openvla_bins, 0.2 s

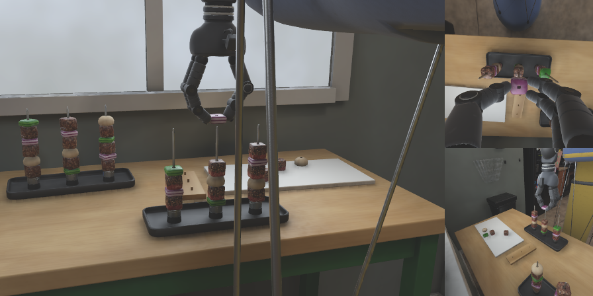R -12 -74 966, -2 97 26, -96 5 -28, 29, tips 0 -26 176, 15 26 178, -15 25 178. Camera 414, 2 -97 -26

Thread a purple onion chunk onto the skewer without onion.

129 132 126 128 128 128 24 128 128 128 128 128 128 128 128 128
